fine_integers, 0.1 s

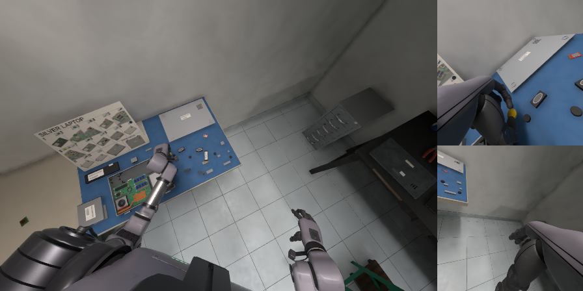R 230 -330 976, 0 0 -100, 100 0 0, 96, tips 15 -12 123, 26 105 124, 5 106 125, -16 106 122, -40 102 103. L 375 386 871, 3 1 -100, -81 -59 -3, 7, tips 15 -29 109, 22 -58 110, 5 -45 66, -12 -42 58, -28 -39 53. Base. Head 19 69. Camera 213 18 1709, 34 12 -93, 32 -95 0
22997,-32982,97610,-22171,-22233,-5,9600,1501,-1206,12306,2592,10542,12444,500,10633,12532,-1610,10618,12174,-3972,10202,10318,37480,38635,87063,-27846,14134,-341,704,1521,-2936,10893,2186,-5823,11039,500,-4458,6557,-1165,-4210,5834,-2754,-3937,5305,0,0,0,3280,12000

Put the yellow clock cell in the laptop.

23036,-32999,97626,-22190,-22247,7,9600,1499,-1201,12307,2591,10539,12445,500,10631,12533,-1610,10615,12175,-3972,10200,10320,31915,41797,86939,-29014,11409,-246,0,1626,-3437,10705,2086,-5327,10749,500,-4468,6544,-1164,-4200,5743,-2740,-3929,5297,-1,-4,0,3280,12000
